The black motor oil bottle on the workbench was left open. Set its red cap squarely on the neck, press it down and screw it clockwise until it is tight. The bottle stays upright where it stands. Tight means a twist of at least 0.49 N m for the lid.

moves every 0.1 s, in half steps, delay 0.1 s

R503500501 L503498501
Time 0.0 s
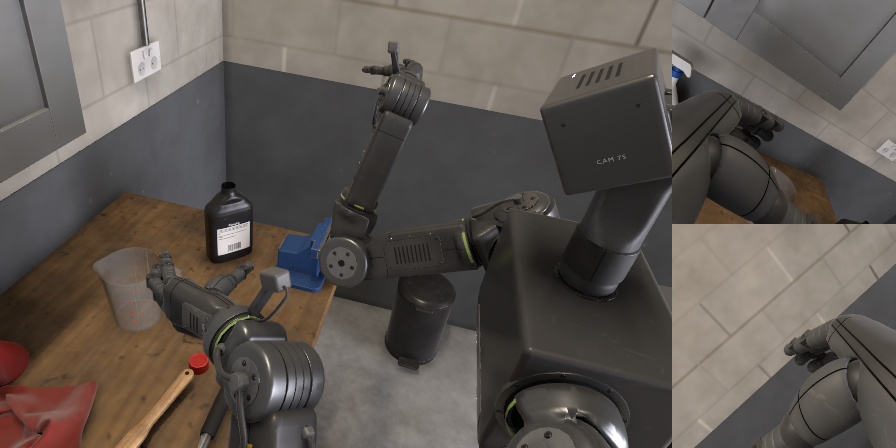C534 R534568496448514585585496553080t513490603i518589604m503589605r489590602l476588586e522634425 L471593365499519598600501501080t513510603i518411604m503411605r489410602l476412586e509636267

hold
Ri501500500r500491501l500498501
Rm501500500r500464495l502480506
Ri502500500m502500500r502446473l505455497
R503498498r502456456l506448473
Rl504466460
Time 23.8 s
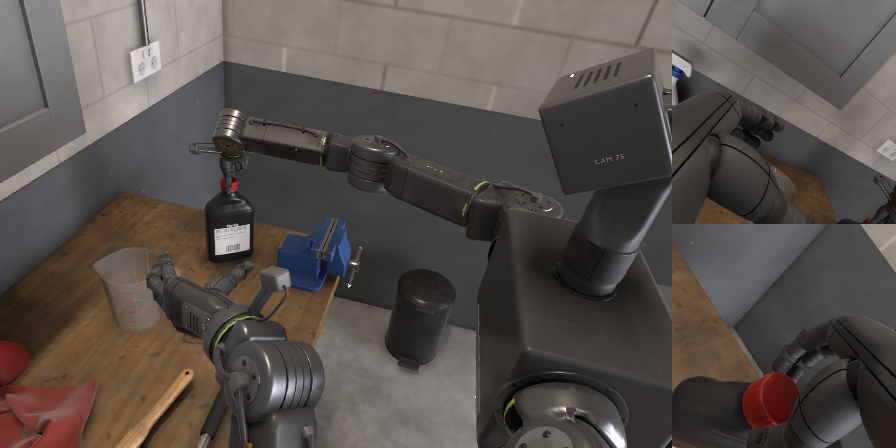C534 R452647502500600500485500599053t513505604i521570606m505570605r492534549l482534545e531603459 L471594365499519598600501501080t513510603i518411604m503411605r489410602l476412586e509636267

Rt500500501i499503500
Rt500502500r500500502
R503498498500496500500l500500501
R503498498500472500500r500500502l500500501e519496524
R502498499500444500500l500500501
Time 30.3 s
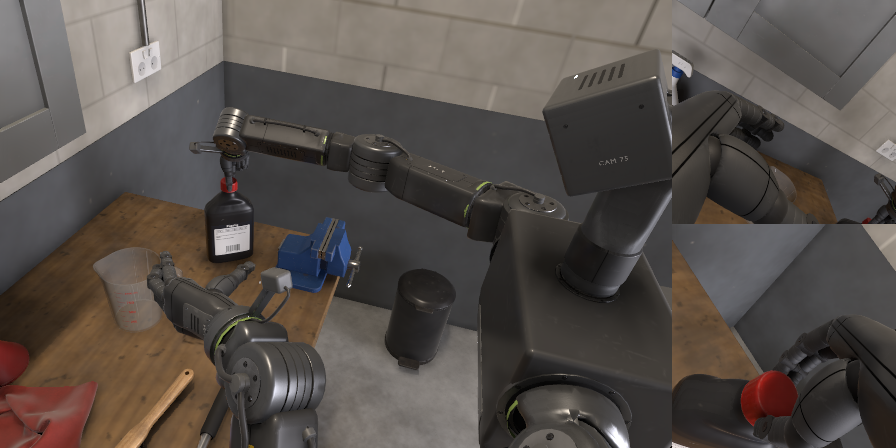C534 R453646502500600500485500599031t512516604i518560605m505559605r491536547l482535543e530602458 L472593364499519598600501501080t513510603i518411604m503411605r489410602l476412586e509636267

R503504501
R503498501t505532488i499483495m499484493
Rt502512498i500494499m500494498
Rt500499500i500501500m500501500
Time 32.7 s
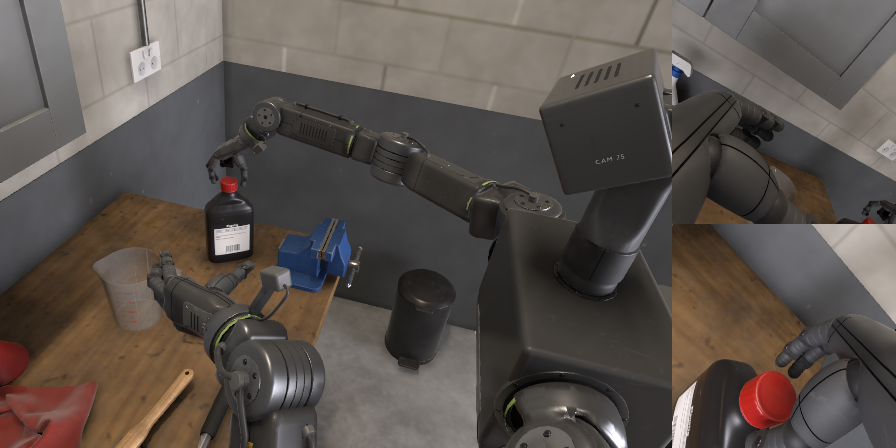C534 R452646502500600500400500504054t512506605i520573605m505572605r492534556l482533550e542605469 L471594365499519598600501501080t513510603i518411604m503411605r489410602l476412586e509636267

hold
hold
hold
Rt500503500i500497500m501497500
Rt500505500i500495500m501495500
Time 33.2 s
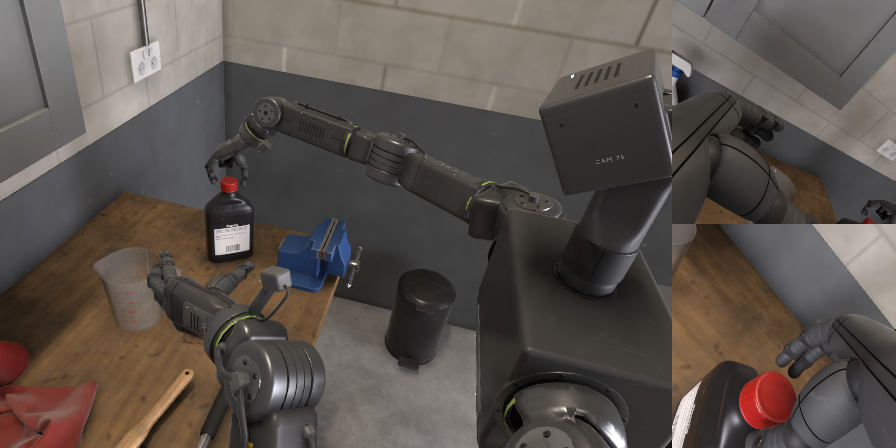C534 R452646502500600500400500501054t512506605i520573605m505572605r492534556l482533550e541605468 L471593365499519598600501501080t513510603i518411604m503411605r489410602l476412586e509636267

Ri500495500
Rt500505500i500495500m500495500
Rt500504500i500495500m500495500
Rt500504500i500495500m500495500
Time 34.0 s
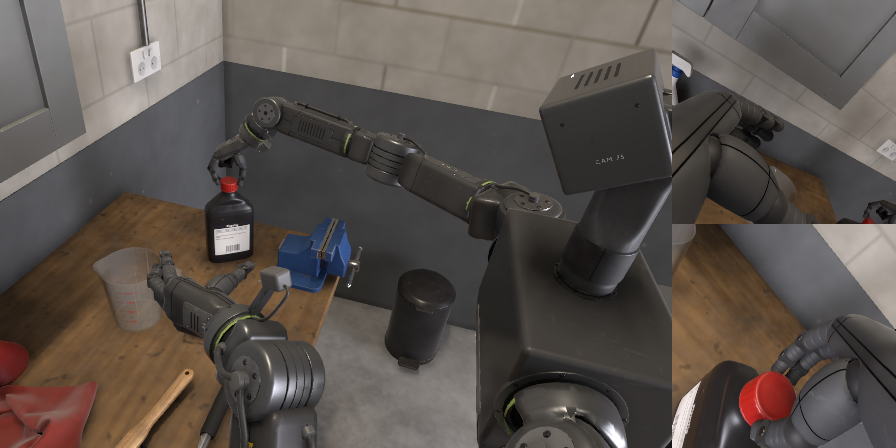C534 R452646502500600500400500501035t513513605i520561605m506561605r492534556l482533550e541605468 L471594365499519598600501501080t513510603i518411604m503411605r489410602l476412586e509636267

Rt502527493i499488497m499489496r500500498l500500498
Rt504542483i498481494m499482492
Rt505544480i497479493m499480491r500500497l501500498
R503502498t505544479i497476492m499478491l501501498
R503506498r500500498
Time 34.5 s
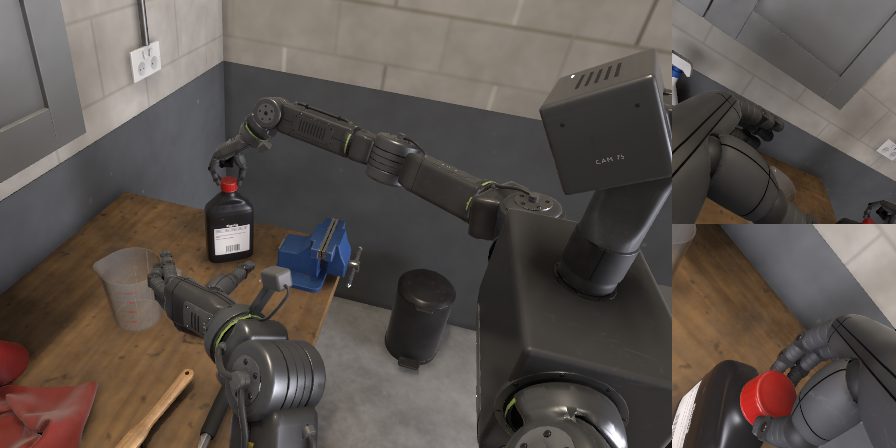C534 R452646502500600500400500501030t513517604i520561605m504560605r492534553l482533548e541605468 L471593365499519598600501501080t513510603i518411604m503411605r489410602l476412586e509636267

R503510498r500500498l500500498
R503514498r500500498l500500498
R502516499
R502518499r500500498l500500498
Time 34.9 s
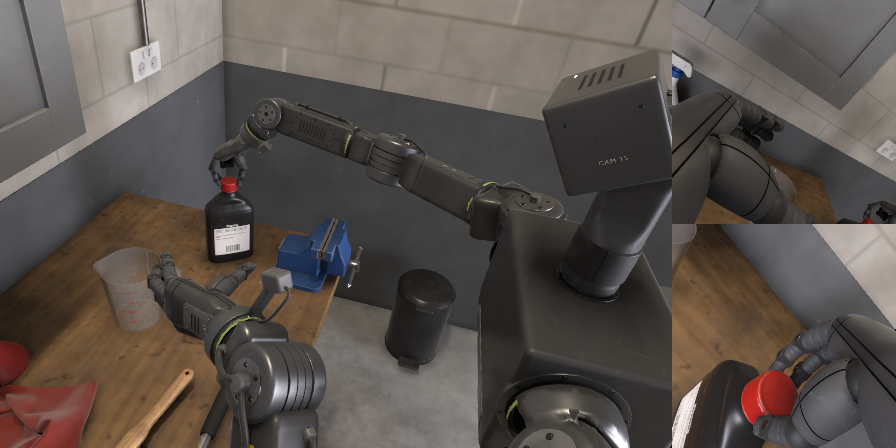C534 R453646501499600500400499501030t512517604i522560605m502559604r492534551l482534545e541605468 L472593364499519598600501501080t513510603i518411604m503411605r489410602l476412586e509636267

R503518501501508497500
R501518502501518497500
R501518502501532497500r500501498l500501499e520502514
R502518503499540498500
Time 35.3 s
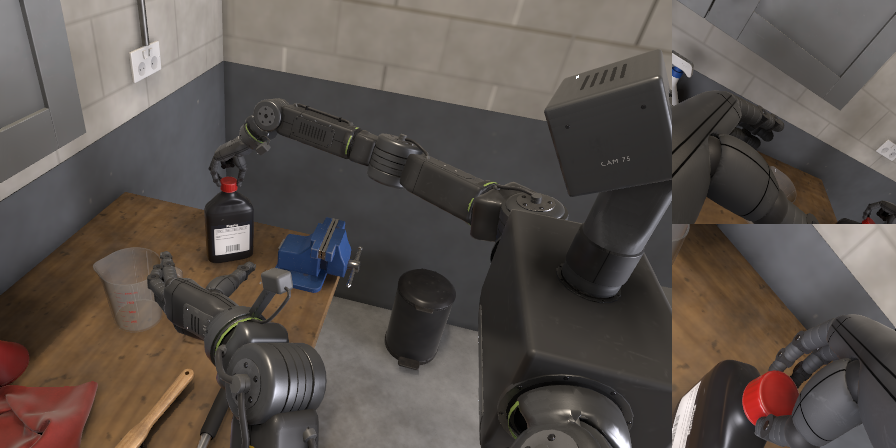C534 R452646501500600500401500510030t511517604i522560605m502559604r492534549l482534544e542605469 L472593364499519598600501501080t513510603i518411604m503411605r489410602l476412586e509636267

R504518502500546500500
R504518502500546500500
R502518503500546500500
R502518503499542498500
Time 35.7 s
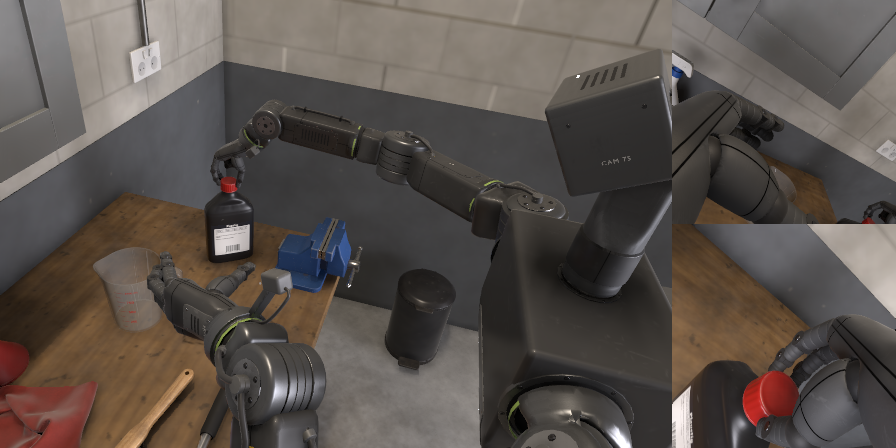C534 R452646501499600500407499536029t510517604i522560605m503559604r492534548l482535543e546605472 L472593364499519598600501501080t513510603i518411604m503411605r489410602l476412586e509636267

R502518503499542498500
R502518503499542498500
R504518502499542498500
R504518502499542498500
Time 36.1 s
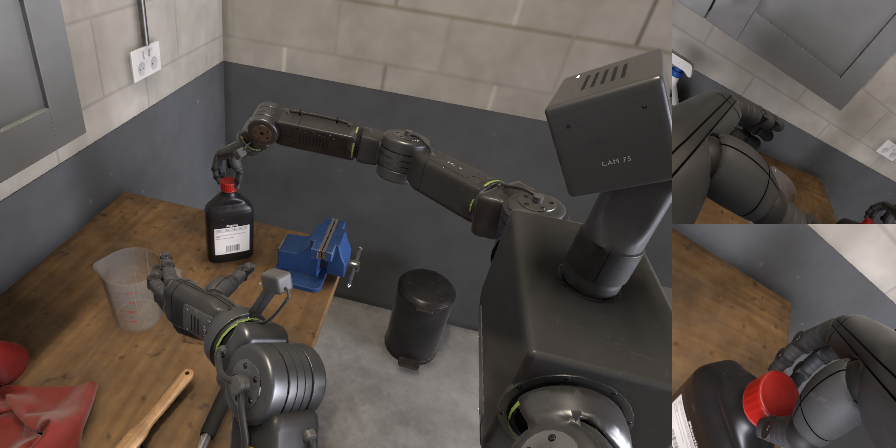C534 R452646501499600500419500558029t510517604i522560605m503559604r492534548l482535543e545604471 L472593364499519598600501501080t513510603i518411604m503411605r489410602l476412586e509636267

R504518502499540498500
R502518503502534499500
R504518502502524499500
R504518502
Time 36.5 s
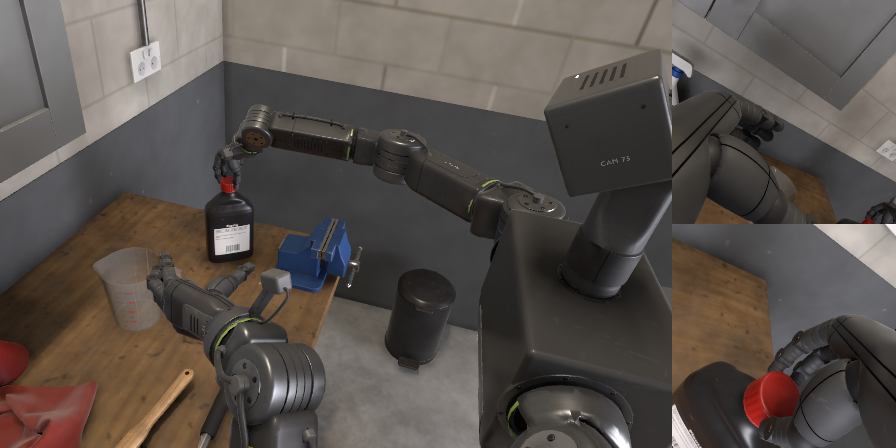C534 R452646501499600500432499573029t507518604i522559605m503560605r492534548l482535543e543604470 L471593364499519598600501501080t513510603i518411604m503411605r489410602l476412586e509636267

hold
hold
hold
R505518504499514498500
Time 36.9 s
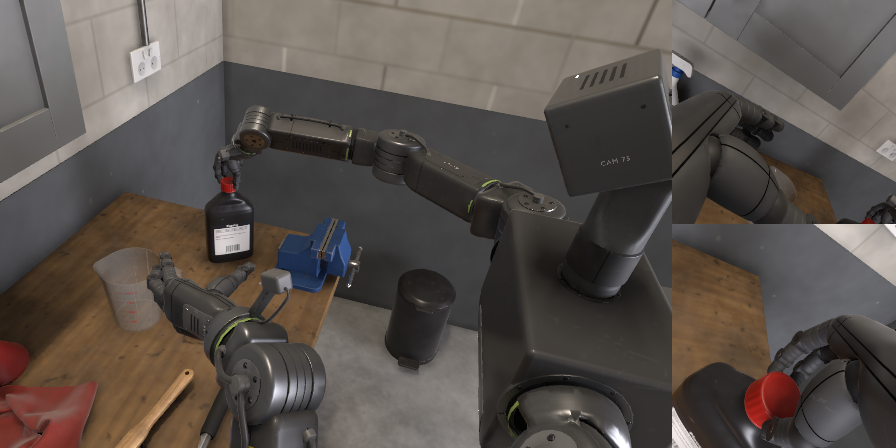C534 R452646501499600501433499574029t506518604i522559605m503560605r492534548l482535543e543604470 L472593364499519598600501501080t513510603i518411604m503411605r489410602l476412586e509636267

R505518504499526498500
R505518504499534498500
R504518502499532498500
R504518502499524498500
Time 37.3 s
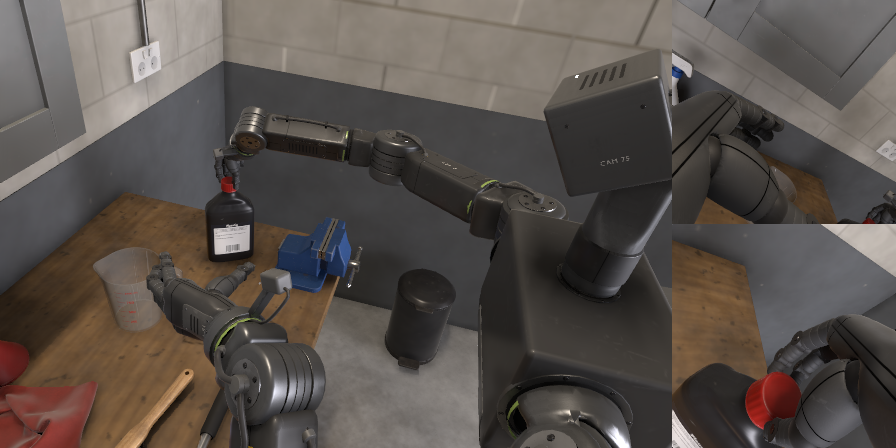C534 R452646501499600500446499584028t504518603i522558605m503561605r492534548l482535543e541604468 L471593364499519598600501501080t513510603i518411604m503411605r489410602l476412586e509636267

hold
hold
hold
R504518502499486498500e507502505
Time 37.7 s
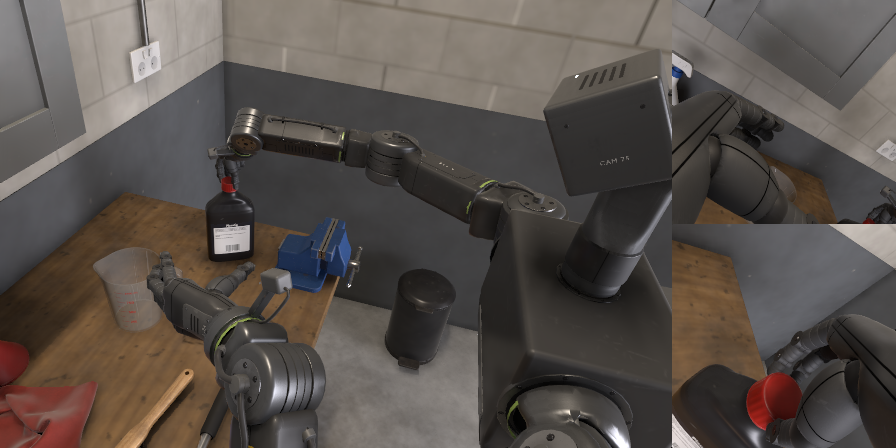C534 R452646501499600501450499587028t503518603i523558605m503561605r492534548l482535543e539603467 L472593364499519598600501501080t513510603i518411604m503411605r489410602l476412586e509636267

R505518504499472498500e519502512
R506518503499462498500
R505518504499464498500
R504518502499476498500
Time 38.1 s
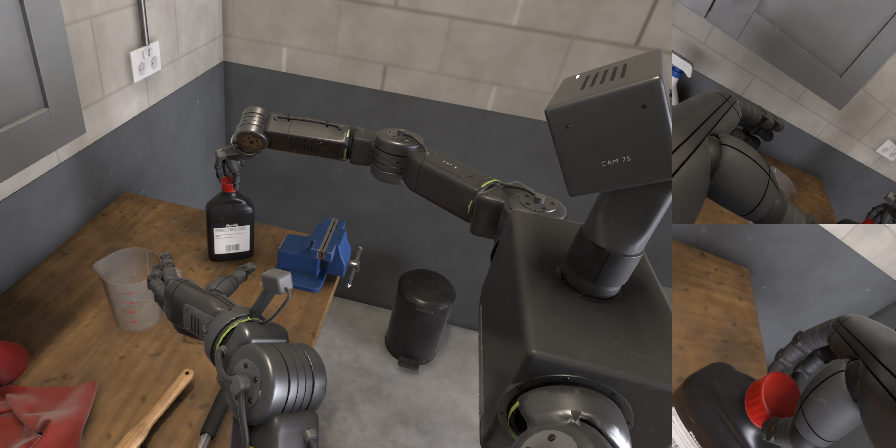C534 R453646502500600501433499575029t509517604i522559605m502560605r492534548l482535543e543603470 L472593364499519598600501501080t513510603i518411604m503411605r489410602l476412586e509636267

hold
hold
hold
R501520502499498498500
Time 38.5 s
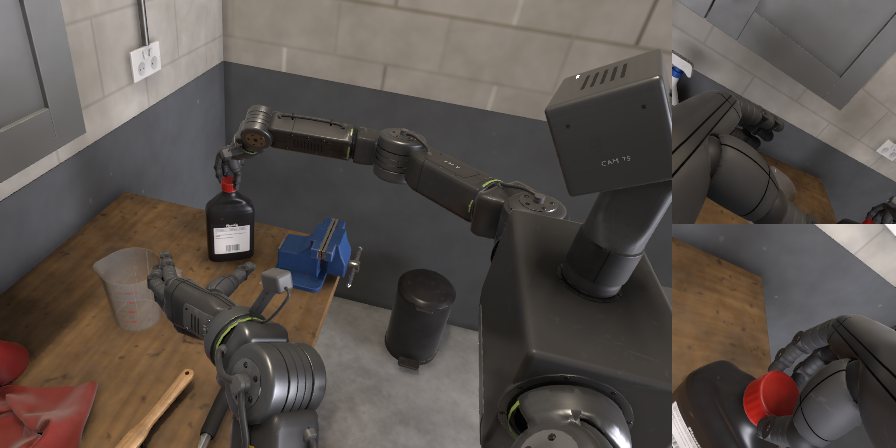C534 R453646502500600501431499573029t510517604i522559605m502560605r492534548l482535543e543603470 L472593364499519598600501501080t513510603i518411604m503411605r489410602l476412586e509636267

R502524503
R502526503
R502528503499502498500
R501528502499516498500
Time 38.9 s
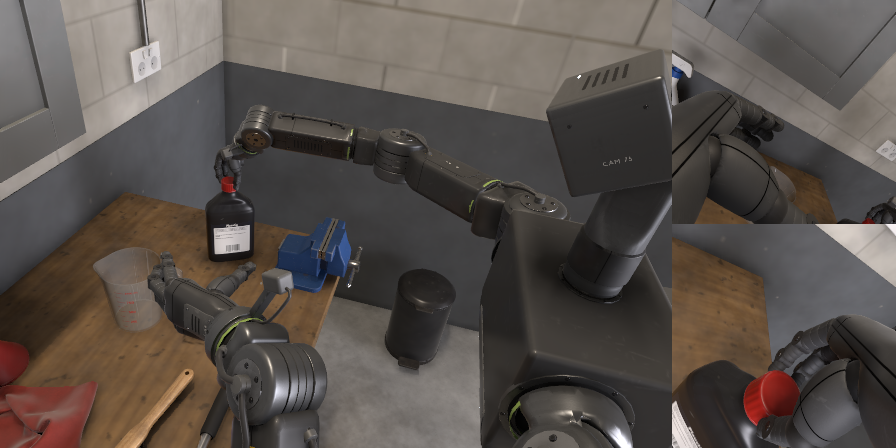C534 R453647502499600500431499573029t510517604i522559605m502559604r492534548l482535543e543603470 L472593364499519598600501501080t513510603i518411604m503411605r489410602l476412586e509636267

R499528503499530498500
R499528503499540498500
R499528503499544498500
R501528502499542498500
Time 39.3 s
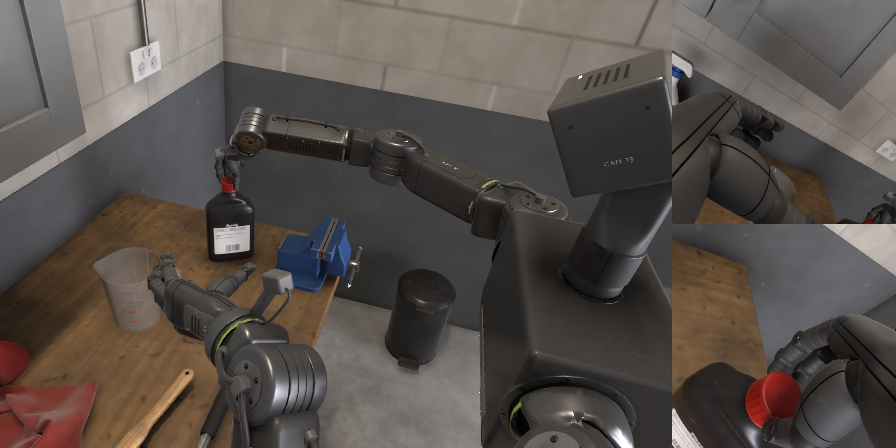C534 R452647501499600500447500585028t504518603i523558605m503561604r492534548l482535543e539603467 L472593364498519598600501501080t513510603i518411604m503411605r489410602l476412586e509636267

R502528503499538498500
R502528503499526498500
R505528504499516498500
R505526504t517541480i495481493r500501499l500500499
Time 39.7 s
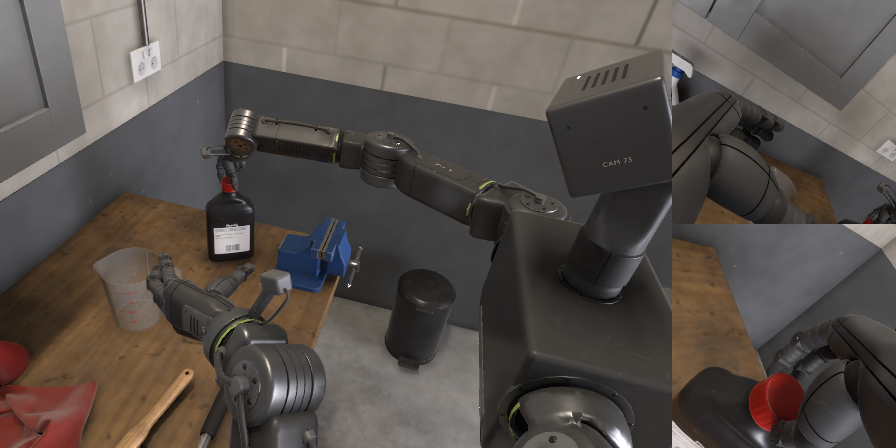C534 R452647501499600500462499592027t500519602i523556604m503562605r492534548l482535543e536603464 L472593364499519598600501501080t513510603i518411604m503411605r489410602l476412586e509636267

hold
hold
R505522504499492498500
R506518503499482498500
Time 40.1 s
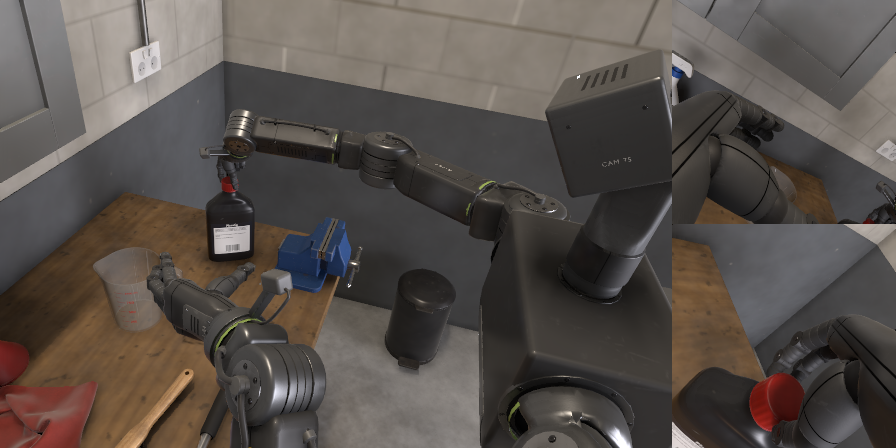C534 R452647501499600501462499592027t499519602i522557604m503562605r492535547l482535543e536603464 L472593364499519598600501501080t513510603i518411604m503411605r489410602l476412586e509636267

R506516503499476498500
R508512502497474499500
R508508502497474499500
R508506502497472499500
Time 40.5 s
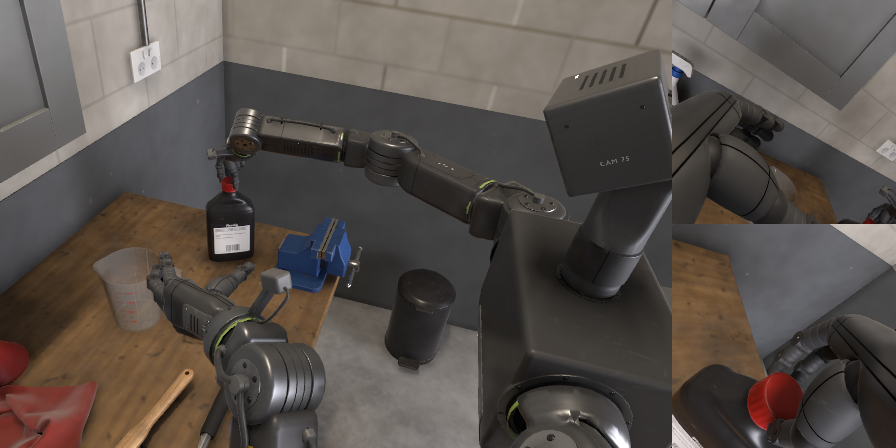C534 R452647501499600501448499585028t504518603i522558605m502561605r492535547l482535543e540603468 L471593364499519598600501501080t513510603i518411604m503411605r489410602l476412586e509636267

R505502501499472498500
R505500501499474498500t508533488i496483495m502482494r500501500e515494510
R504500500500482500500t501513498i499494499m501494499r500501500
Rt497500500i500499500m500501500r500499500
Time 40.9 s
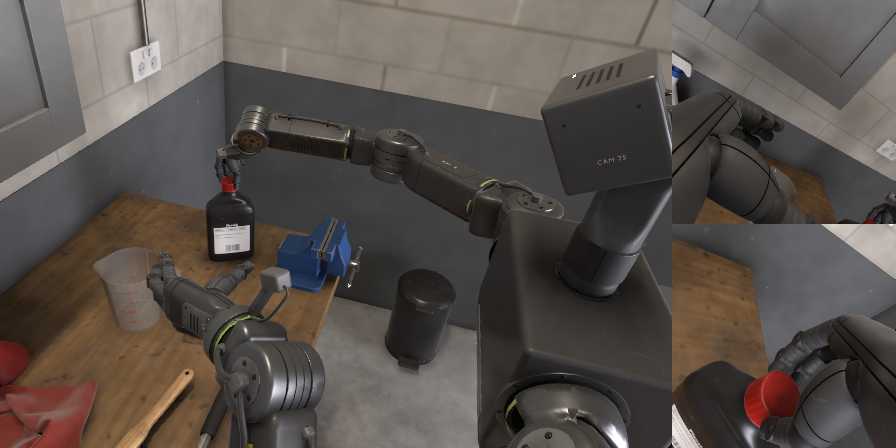C534 R453646502500600500436500577030t508517604i522560605m503561605r492536547l482535543e543603470 L471593365499519598600501501080t513510603i518411604m503411605r489410602l476412586e509636267

Rt496500499i501500500m499502500r500499500
Rt497500499i500501500m499503500
Rt498499499i500502500m500503500
Rt500495500i500505500m500506500r500500501l500500501
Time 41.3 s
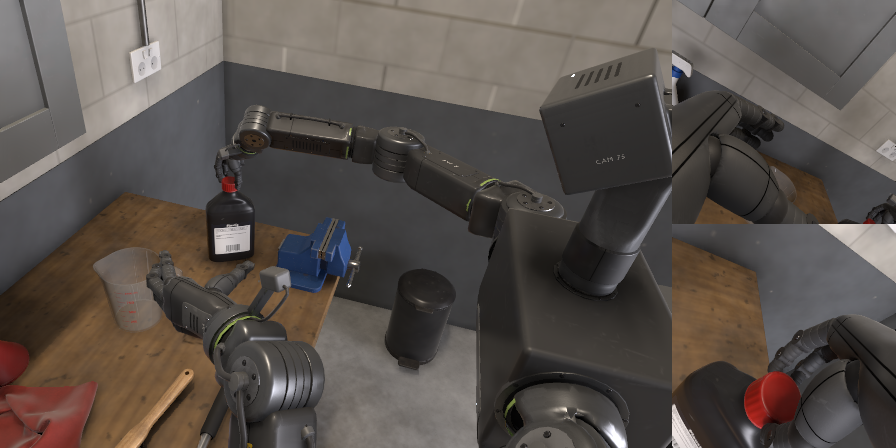C534 R453646502500600500435500576035t506514603i523561605m502564605r492535547l482535543e544603470 L471593365499519598600501501080t513510603i518411604m503411605r489410602l476412586e509636267

Rt504489500i499512500m502511500r500499503l500499503
R503498498t505489501i498512500m502511500r500499506
Rt505494501i498507500m502507500l501499505
Rt503499501m502501500l501500503
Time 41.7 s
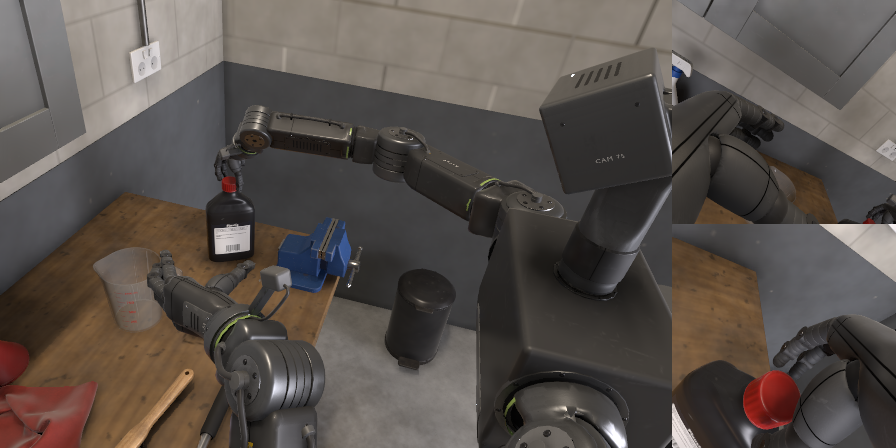C534 R453647502500600500435500576057t510504604i521573605m504575605r492534552l482534546e544603470 L471593365499519598600501501080t513510603i518411604m503411605r489410602l476412586e509636267

Rt502501500i499500500r500500502
Rr500500502l500500501
R503496498t501500500l500500501
Rt501500500r500500502l500500501
Rl500500501
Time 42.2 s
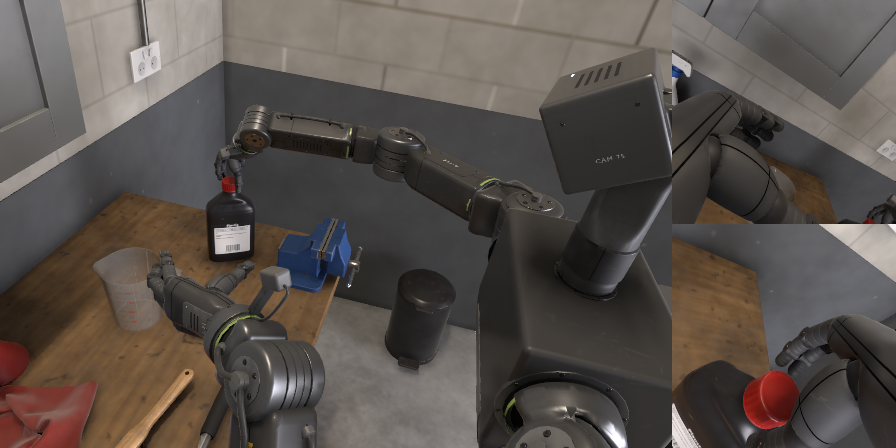C534 R453646502500600500435500576056t512505604i520573605m505574605r492534555l482534549e544603470 L471593365499519598600501501080t513510603i518411604m503411605r489410602l476412586e509636267

hold
Rl500499501
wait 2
R503496498 L502500499
Re494506494 L502506499e498506501
Re494510494 L502514499e498516501
Re493514495 L503524498e500524500
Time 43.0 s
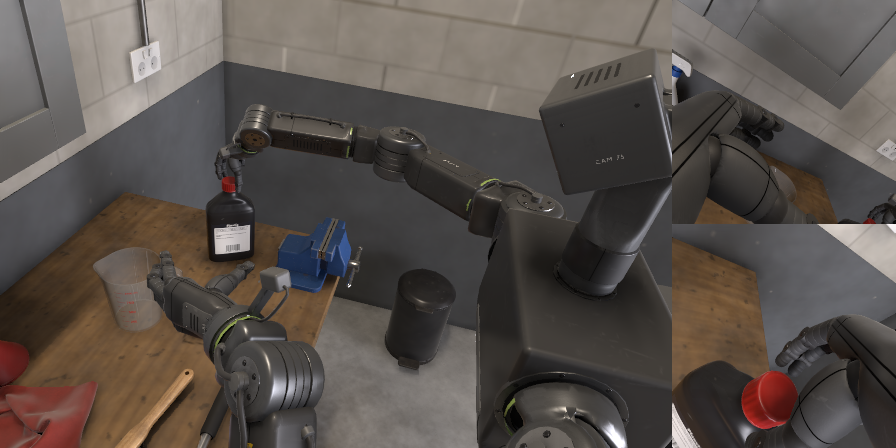C534 R453646502500600500435500576056t512505604i520573605m505574605r492534556l482533550e544603471 L471595365499519598600501501080t513510603i518411604m503411605r489410602l476412586e509637267

R501496497e493518495 L502530496e498532501
Re493522495 L502538496e498540501
Re493526495 L502542496e498546501
Re492528493 L502546499e499548503
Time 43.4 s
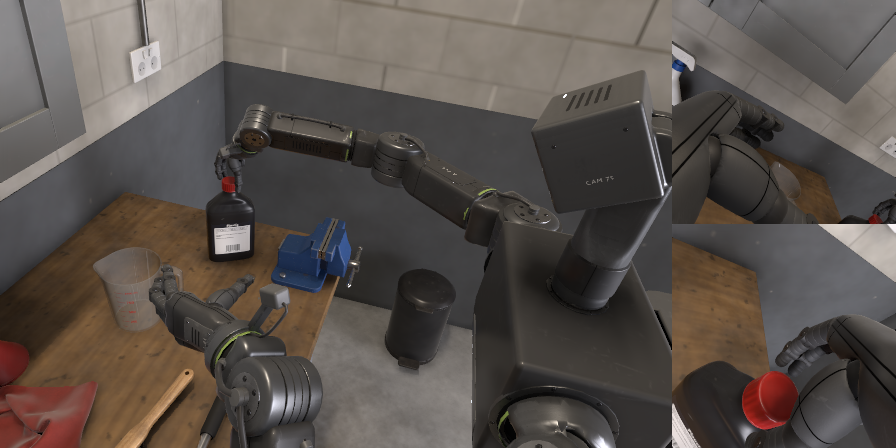C534 R453646502500600500435500576056t512505604i520573605m505574605r492534556l482533550e544607470 L471601365499519598600501501080t513510603i518411604m503411605r489410602l476412586e509643267

Re492530493 L502548499e499548503
Re491530492 L502548499e499550503
R503498498e491528492 L503546498e498548501
Re491526492 L503542498e498544501
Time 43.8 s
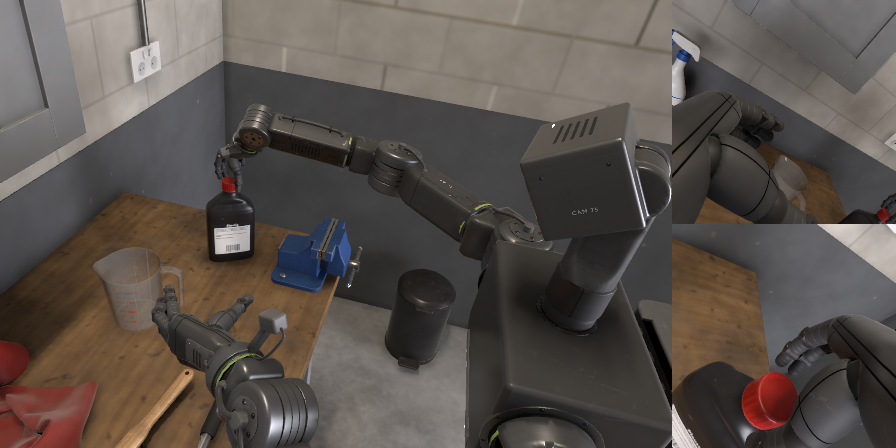C534 R453646502500600500435500576056t512505604i520573605m505574605r492534556l482533550e543612470 L471610365499519598600501501080t513510603i518411604m503411605r489410602l476412586e509652267

R503500498e491522492 L503536498e498538501
Re491518492 L502530499e501532502
Re492512493 L502522499e501522502
Le501514502
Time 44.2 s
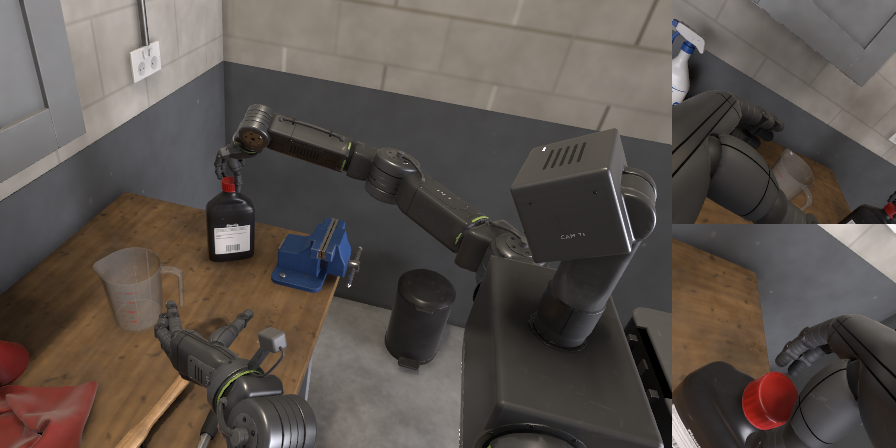C534 R453646502500600500435500576056t512505604i520573605m505574605r492534556l482533550e542615469 L471615365499519598600501501080t513510603i518411604m503411605r489410602l476412586e509658267

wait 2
Rt500501500
R503500498t500504500i500499500m500498500
R503502498t501513500i499494500m500494500r500500498l500500499
Rt500505500i500495500m500495500r499500500l501500500
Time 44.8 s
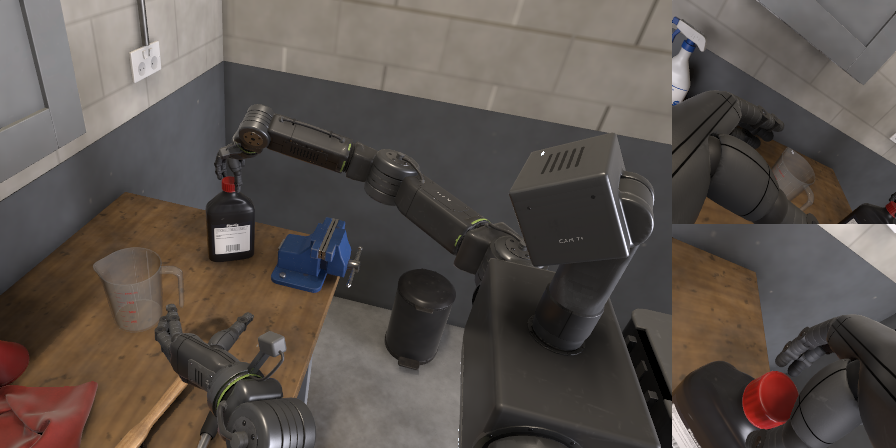C534 R453646502500600500435500576050t513509604i520572605m505572605r492534555l482533550e542615469 L471616365499519598600501501080t513510603i518411604m503411605r489410602l476412586e509658267

Rt500505500i500495500m500495500
Rt500503500i500495500m500495500r500500501l500500501
Rt500503500i500495500m500495500
Rt500503500i500495500m500495500
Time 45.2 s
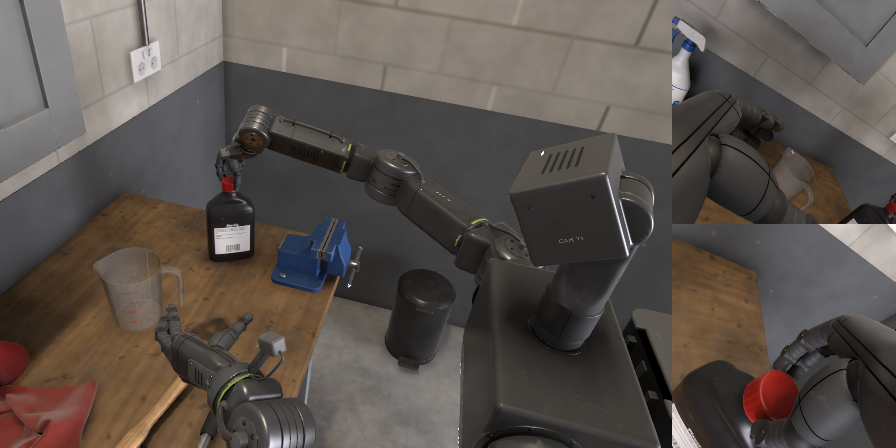C534 R453646502500600500435500576038t513514604i520565605m505565605r492534556l482533550e542615469 L471616365499519598600501501080t513510603i518411604m503411605r489410602l476412586e509658267

Rt500499500i500495500m500495500
Ri500497500m500495500
R502498499t500505499m500498499
R503492498t501520496i499492498m500493498r500500498l501500498
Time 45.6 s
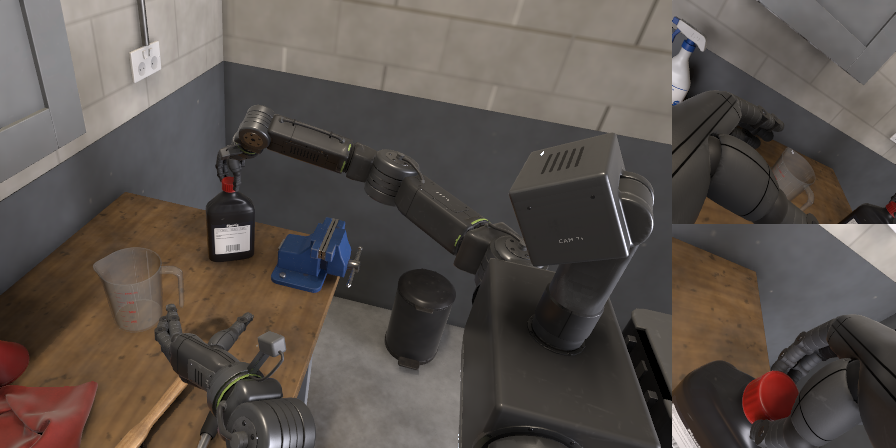C534 R453646502500600500435500576035t513514604i520562606m505561605r492534556l482533550e542615469 L471616365499519598600501501080t513510603i518411604m503411605r489410602l476412586e509658267

R503488498t503532490i499486496m500488495
R503482498t503534488i498483495m499485494r500500497
R502480496500498500500t503534488i498482495m499483494l501500498
R507478489500492500500i498481495r500500498
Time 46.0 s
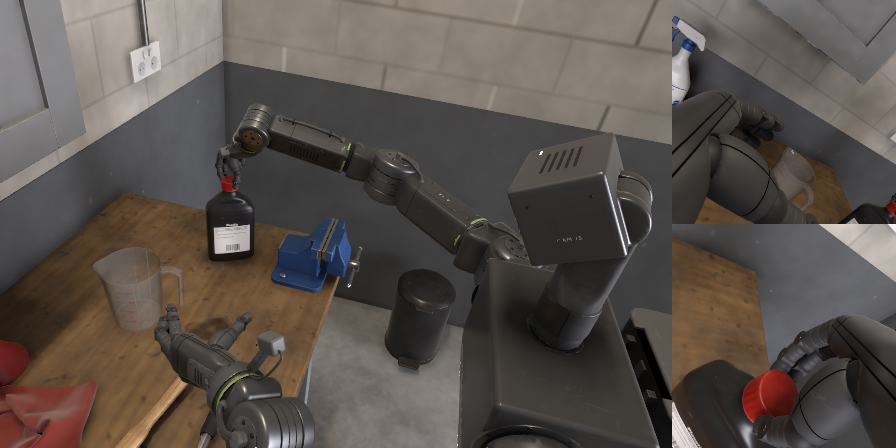C534 R453646502500600500435500576031t513518604i520562605m504561605r492534553l483533548e542615469 L471616365499519598600501501080t513510603i518411604m503411605r489410602l476412586e509658267

R510482481500486500500i498481495r500500498l500500498
R513486474501478502500t503533487r500500498l500500498
R515484470500472500500
R515486466500464500500r500500498l500500498
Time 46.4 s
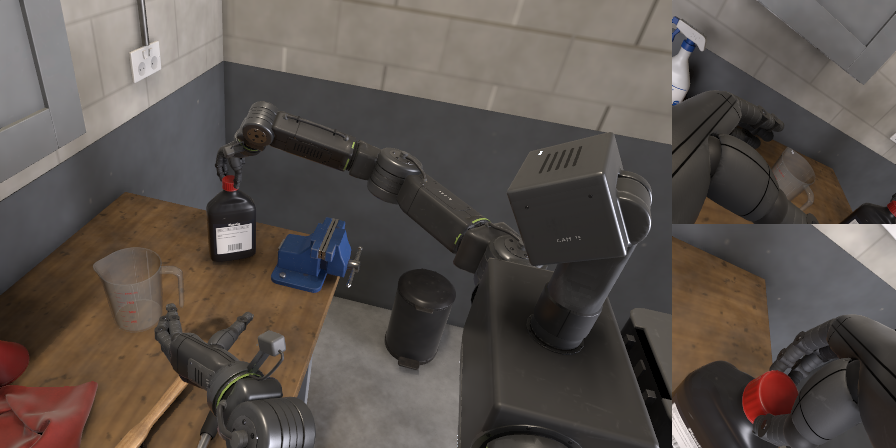C534 R454644499500600500427500568031t513517605i521561605m504561605r492534551l483533546e546615472 L471616365499519598600501501080t513510603i518411604m503411605r489410602l476412586e509658267

R517488462500460500500
R517492458498458501500
R519492457498458501500r500501498l500501499 L502500499
R519490457498458501500 L487508514504498495500
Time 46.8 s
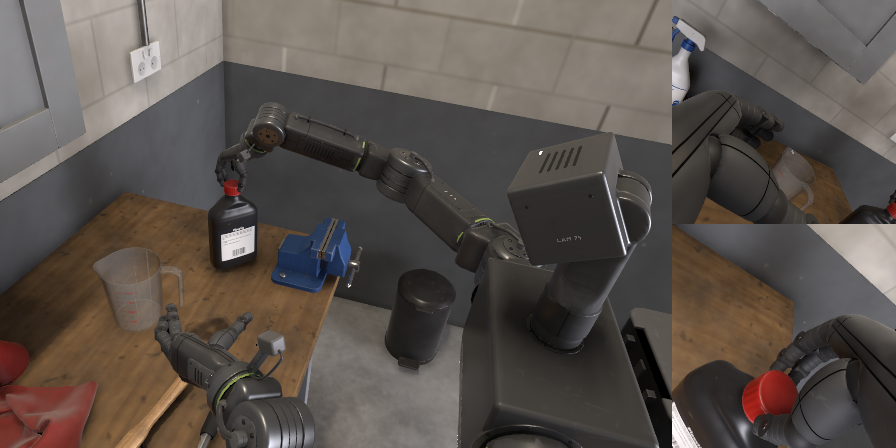C534 R457644493500600500412500548031t513517604i521561606m504561605r492534549l482533544e551617475 L471616365499519598600501501080t513510603i518411604m503411605r489410602l476412586e509658267

R517490458500458500500 L469518534507498489500
R517492458500456500500 L455530554509496483500
R515494459500456500500r499501499l500501499 L448540570511496482500
R517492458500456500500 L450548585508496482500
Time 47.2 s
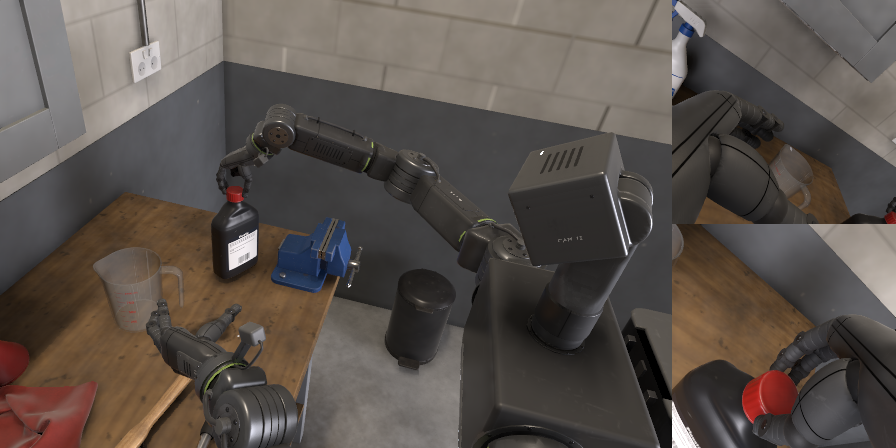C534 R459644486500600501403500524031t513517604i521561606m504561605r492535548l482534543e555618477 L464620374499515599600492503080t513510603i518411604m503410605r489410602l476412586e506663277

R519492457500458500500 L454556596506496483500
R519492457498458501500 L463562604503496485500
R519492457497458499500e505500501 L473566608500496488500e493522596
R517490458499456498500e502498499 L483568610497498490500
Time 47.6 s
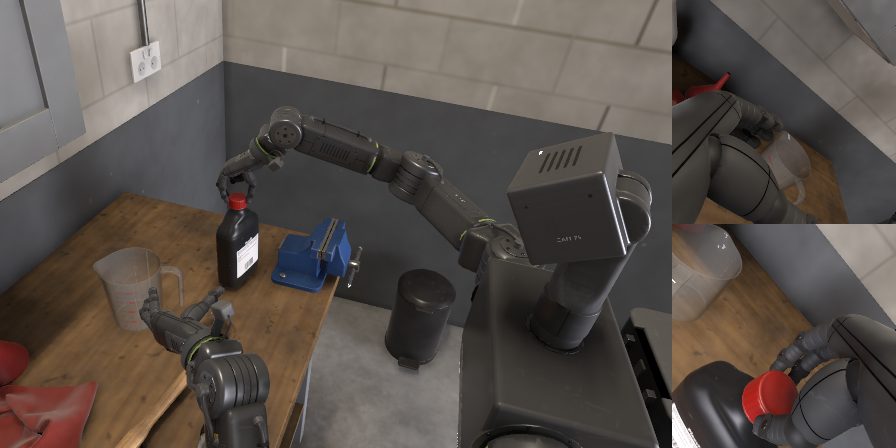C534 R462644479500600500400500499031t513518604i521561606m504561605r491535547l482535543e558620478 L456631392498512599598483504080t513510603i518411604m503410605r489410602l476412586e504668294

R517490458500458500500 L491568609496500493500
R516490460500460500500 L500570608494500497500e500506583
R517492465500466500500 L509570608491500501500e498496577
R512494470499472498500 L517570608489502504500e501494578
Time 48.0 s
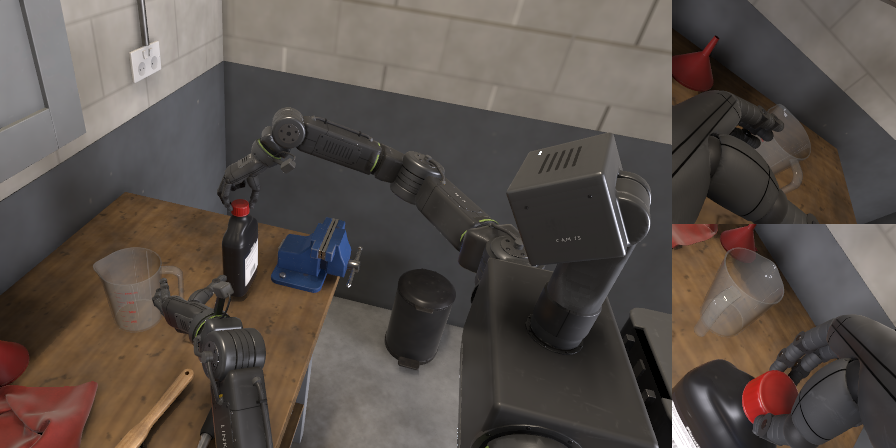C534 R464643473500600501403500475031t513518604i521561606m504561605r491535547l482535543e558620479 L455644411499516599598480504080t513510603i518411604m503410605r489410602l476412586e504669308

R511496475500478500500 L523572607488504507500e510498582
R506500483500486500500 L529572606485506511500e517502585
R506502490 L533570601483506514500e520500583
R504504495 L535564593483506519500e518494575
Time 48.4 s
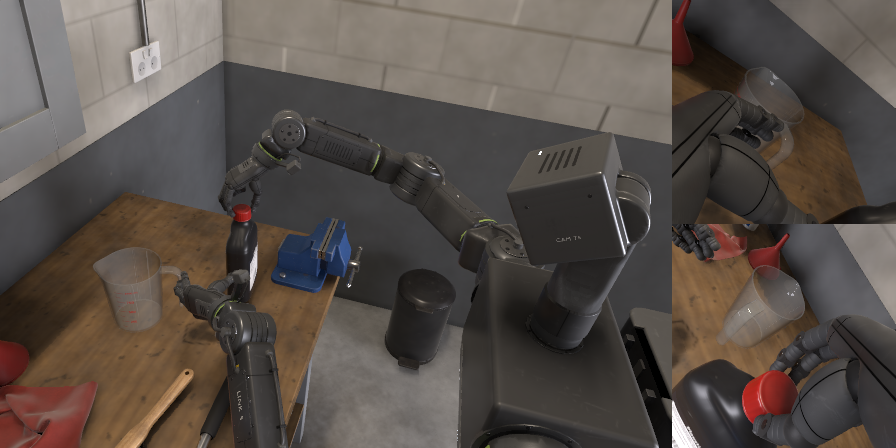C534 R465645470500600500406500465031t513518604i521561606m504561605r491535547l482535543e558620479 L459658433502525597599487502080t513510603i518411604m503410605r489410602l476412586e506669322

R504504495 L535558581484506521500e507482560
R504502495 L533548569486508520500e498474548
R501500495 L528538553488506519500e494472538
L518522531e494478526
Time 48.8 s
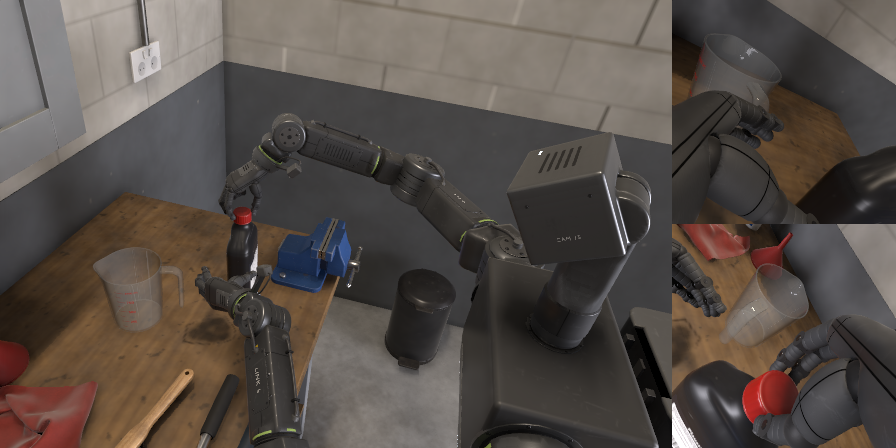C534 R465646470500600500406500465031t513518604i521561606m504561605r491535547l482535543e559621479 L464666444502533595600497499080t513510603i518411604m503410605r489410602l476412586e507666330

R502498496 L510510513497502506500e496486514
R502498496 Le499494505
hold
hold
